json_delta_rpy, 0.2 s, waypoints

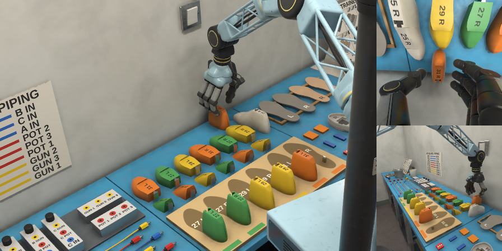R 949 -74 103, 14 3 -99, -24 97 0, 61, tips 0 -43 176, 30 41 178, 0 41 178, -30 41 178. Camera -557 700 1067, 78 -33 -53, -44 -89 -9

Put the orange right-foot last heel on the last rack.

{"arm": {"position": {"x": 2.4, "y": 0.2, "z": -18.2}, "rotation": {"roll": 0.0, "pitch": 0.0, "yaw": -0.2}, "thumb": {"thumb_x": 0.0, "thumb_y": 0.1, "thumb_z": 0.3}, "index": {"index_x": 0.0, "index_y": -0.4, "index_z": -0.7}, "middle": {"middle_x": 0.0, "middle_y": 0.3, "middle_z": 0.0}, "ring": {"ring_x": 0.0, "ring_y": 0.5, "ring_z": 0.0}}}
